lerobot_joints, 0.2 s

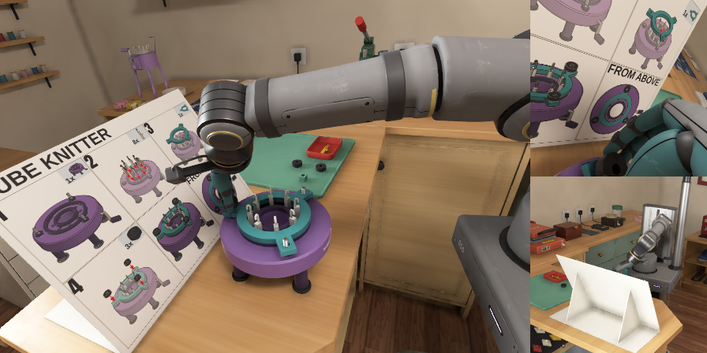R joints -41 46 -47 64 -3 67 71, 603 49 121, 0 1 -100, 48 -88 -1, 18, tips 13 22 104, 18 52 105, 3 54 105. Torso joints 539. Base. Camera 419 448 425, 23 -82 -52, -97 -20 -11
{"j1.pos": -41.4, "j2.pos": 46.1, "j3.pos": -47.0, "j4.pos": 64.0, "j5.pos": -2.5, "j6.pos": 66.6, "j7.pos": 71.3, "grip.pos": 23, "thumb_x.pos": 13.0, "thumb_y.pos": 21.9, "thumb_z.pos": 104.4, "index_x.pos": 18.1, "index_y.pos": 51.7, "index_z.pos": 104.6, "middle_x.pos": 3.1, "middle_y.pos": 54.0, "middle_z.pos": 105.4, "t1.pos": 538.8, "forward.pos": 0.0, "left.pos": 0.0, "turn_left.pos": 0.0}

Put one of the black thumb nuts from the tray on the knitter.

{"j1.pos": -31.5, "j2.pos": 60.7, "j3.pos": -48.0, "j4.pos": 36.8, "j5.pos": 3.0, "j6.pos": 93.0, "j7.pos": 90.4, "grip.pos": 5, "thumb_x.pos": 14.0, "thumb_y.pos": 41.6, "thumb_z.pos": 98.3, "index_x.pos": 17.6, "index_y.pos": 42.3, "index_z.pos": 101.7, "middle_x.pos": 3.6, "middle_y.pos": 46.1, "middle_z.pos": 102.6, "t1.pos": 538.9, "forward.pos": 0.0, "left.pos": -0.1, "turn_left.pos": 0.0}
